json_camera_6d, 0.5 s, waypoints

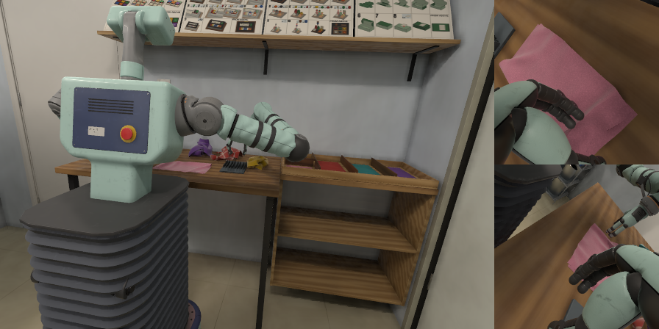R -43 -54 1072, -6 96 27, -99 -10 13, 44, tips 12 11 104, 18 67 105, 3 68 105. L -438 -39 1204, -40 87 31, -90 -43 4, 44, tips 13 -11 104, 18 -68 105, 3 -68 105. Base. Camera 1158, 6 -96 -27
{"right": {"position": [-0.043, -0.054, 1.072], "rotation": [-0.150, 0.257, -0.955, -0.987, -0.096, 0.129], "gripper": 0.044, "thumb": [0.012, 0.011, 0.104], "index": [0.018, 0.067, 0.105], "middle": [0.003, 0.068, 0.105]}, "left": {"position": [-0.438, -0.039, 1.204], "rotation": [-0.168, 0.259, -0.951, -0.903, -0.428, 0.043], "gripper": 0.044, "thumb": [0.013, -0.011, 0.104], "index": [0.018, -0.068, 0.105], "middle": [0.003, -0.068, 0.105]}, "base": [0.000, 0.000, 0.000]}

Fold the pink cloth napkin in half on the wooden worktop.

{"right": {"position": [-0.043, -0.054, 1.072], "rotation": [-0.150, 0.257, -0.955, -0.987, -0.097, 0.129], "gripper": 0.044, "thumb": [0.012, 0.012, 0.104], "index": [0.018, 0.068, 0.105], "middle": [0.003, 0.068, 0.105]}, "left": {"position": [-0.431, -0.025, 1.212], "rotation": [-0.168, 0.254, -0.953, -0.976, -0.176, 0.125], "gripper": 0.048, "thumb": [0.013, -0.008, 0.104], "index": [0.018, -0.070, 0.105], "middle": [0.003, -0.070, 0.105]}, "base": [0.000, 0.000, 0.000]}
